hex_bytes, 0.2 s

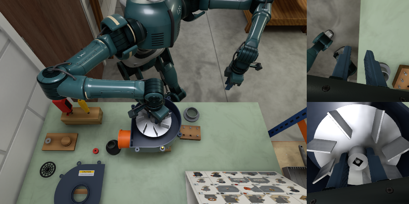R -3 660 301, -1 100 0, -71 -1 70, 30. L 366 713 503, 0 100 0, -19 0 -98, 24. Base. Camera 1635, -1 87 50, 100 1 0

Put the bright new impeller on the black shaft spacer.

80B7FC832800800800D6B800800800800800800C8B800800800
